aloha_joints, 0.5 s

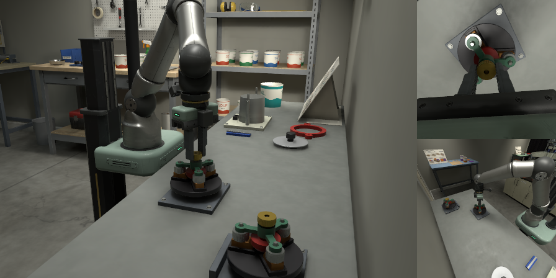R joints 8 29 -49 99 24 63 142, 396 -359 968, 0 0 -100, 46 89 0, 29. Torso joints 449. Base. Camera 697 -1136 1271, -31 90 -30, 94 33 0
[0.145, 0.504, -0.862, 1.723, 0.423, 1.108, 2.479, 0.27, 0.449, 0.000, 0.000, 0.000]

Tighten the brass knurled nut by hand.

[0.148, 0.504, -0.856, 1.724, 0.422, 1.105, 2.464, 0.40, 0.449, 0.000, 0.000, 0.000]
